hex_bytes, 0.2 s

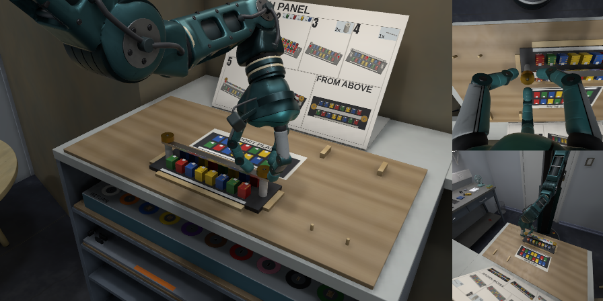R 67 385 601, 0 100 0, -41 0 91, 37, tips 0 -27 152, 23 13 152, -23 13 152. Base. Camera 464, 0 51 86, 100 0 0

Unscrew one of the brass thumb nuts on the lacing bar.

7FD7F984B800800800BF4800800800800800800800800800800800800
